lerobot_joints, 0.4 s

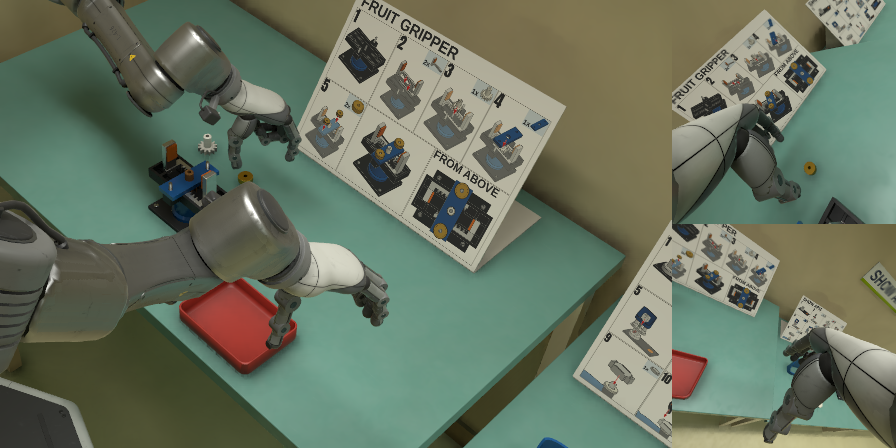R joints -5 111 -29 134 32 -31 80, 471 -457 256, 0 0 -100, 100 0 0, 104, tips 9 -10 133, 25 112 135, 7 113 135, -11 113 131. L joints 51 25 -74 105 17 -82 82, 597 -28 113, 1 -1 -100, -99 13 -1, 46, tips 12 -8 134, 16 -94 135, 6 -47 79, -11 -43 70. Torso joints 825. Base. Camera 93 -1075 1132, 38 60 -70, 89 -45 9
{"right_j1.pos": -5.4, "right_j2.pos": 111.5, "right_j3.pos": -29.0, "right_j4.pos": 134.3, "right_j5.pos": 32.2, "right_j6.pos": -30.9, "right_j7.pos": 80.2, "right_grip.pos": 100, "right_thumb_x.pos": 8.8, "right_thumb_y.pos": -9.9, "right_thumb_z.pos": 133.1, "right_index_x.pos": 24.9, "right_index_y.pos": 112.3, "right_index_z.pos": 134.9, "right_middle_x.pos": 6.5, "right_middle_y.pos": 112.7, "right_middle_z.pos": 135.3, "right_ring_x.pos": -11.4, "right_ring_y.pos": 113.1, "right_ring_z.pos": 131.3, "left_j1.pos": 50.5, "left_j2.pos": 25.4, "left_j3.pos": -74.5, "left_j4.pos": 105.3, "left_j5.pos": 17.1, "left_j6.pos": -82.1, "left_j7.pos": 81.7, "left_grip.pos": 44, "left_thumb_x.pos": 11.6, "left_thumb_y.pos": -8.2, "left_thumb_z.pos": 133.9, "left_index_x.pos": 16.0, "left_index_y.pos": -93.8, "left_index_z.pos": 135.1, "left_middle_x.pos": 6.5, "left_middle_y.pos": -47.0, "left_middle_z.pos": 79.4, "left_ring_x.pos": -11.0, "left_ring_y.pos": -43.1, "left_ring_z.pos": 70.4, "t1.pos": 824.6, "forward.pos": 0.0, "left.pos": 0.0, "turn_left.pos": 0.0}

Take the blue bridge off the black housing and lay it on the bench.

{"right_j1.pos": -5.4, "right_j2.pos": 111.5, "right_j3.pos": -28.9, "right_j4.pos": 134.3, "right_j5.pos": 32.2, "right_j6.pos": -30.9, "right_j7.pos": 80.2, "right_grip.pos": 100, "right_thumb_x.pos": 8.8, "right_thumb_y.pos": -9.9, "right_thumb_z.pos": 133.1, "right_index_x.pos": 24.9, "right_index_y.pos": 112.2, "right_index_z.pos": 134.9, "right_middle_x.pos": 6.5, "right_middle_y.pos": 112.7, "right_middle_z.pos": 135.4, "right_ring_x.pos": -11.4, "right_ring_y.pos": 113.0, "right_ring_z.pos": 131.4, "left_j1.pos": 48.3, "left_j2.pos": 23.3, "left_j3.pos": -72.7, "left_j4.pos": 115.4, "left_j5.pos": 14.9, "left_j6.pos": -102.1, "left_j7.pos": 93.3, "left_grip.pos": 67, "left_thumb_x.pos": 9.0, "left_thumb_y.pos": 9.1, "left_thumb_z.pos": 133.5, "left_index_x.pos": 16.4, "left_index_y.pos": -111.0, "left_index_z.pos": 134.7, "left_middle_x.pos": 6.7, "left_middle_y.pos": -46.7, "left_middle_z.pos": 80.0, "left_ring_x.pos": -11.0, "left_ring_y.pos": -43.3, "left_ring_z.pos": 71.4, "t1.pos": 824.7, "forward.pos": 0.0, "left.pos": 0.0, "turn_left.pos": 0.0}
